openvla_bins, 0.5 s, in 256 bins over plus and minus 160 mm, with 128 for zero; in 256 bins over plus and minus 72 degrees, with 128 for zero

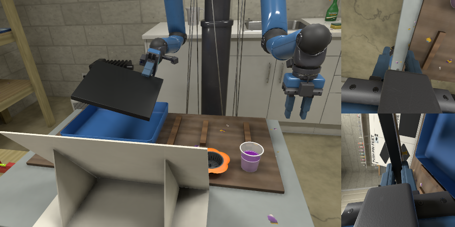R -92 -137 879, -18 69 -70, -20 67 72, 17. L 381 0 725, 5 87 49, -98 -5 20, 33. Base. Camera 1297, -6 -87 -49

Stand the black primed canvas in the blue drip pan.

110 149 143 129 149 107 0 128 128 128 128 128 128 88 128 128 128
